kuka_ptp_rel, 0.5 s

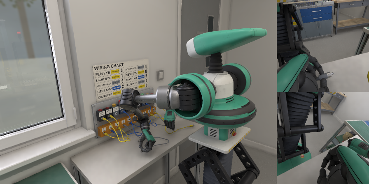R joints 80 42 -105 101 -64 62 104, 327 -73 72, -10 -7 -99, -56 83 0, 0, tips 18 39 106, 19 56 108, 6 43 75, -10 40 66, -21 39 60. L joints 87 23 -127 83 -69 92 70, 328 213 28, -4 53 -85, 100 8 1, 2, tips 17 -34 106, 19 -58 108, 7 -44 63, -10 -42 57, -22 -42 51. Torso joints 322. Base. Camera -371 810 666, 74 -61 -27, -65 -76 -5

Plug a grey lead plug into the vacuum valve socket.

R: PTP_REL {A1 -1.62, A2 -5.94, A3 -0.01, A4 -2.09, A5 -3.33, A6 -6.94, A7 5.77}
L: PTP_REL {A1 0.84, A2 1.82, A3 -0.42, A4 2.04, A5 -0.49, A6 -0.17, A7 0.08}
L: GRIP(0.0)
